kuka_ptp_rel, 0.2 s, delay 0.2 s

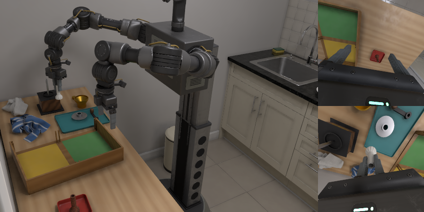R joints 105 41 -120 84 -70 13 100, 574 -383 201, 0 0 -100, -54 84 0, 17. L joints 113 29 -105 98 -84 20 157, 538 233 326, 0 0 -100, 0 100 0, 110. Torso joints 886. Base. Camera 957 1264 1010, -48 -73 -49, -85 52 5

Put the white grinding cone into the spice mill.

R: PTP_REL {A1 3.24, A2 0.38, A3 -2.66, A4 -5.67, A5 -1.98, A6 3.97, A7 -13.91}
R: GRIP(0.0)
L: PTP_REL {A1 -0.07, A2 -0.15, A3 -0.07, A4 -0.29, A5 0.02, A6 0.02, A7 -0.15}
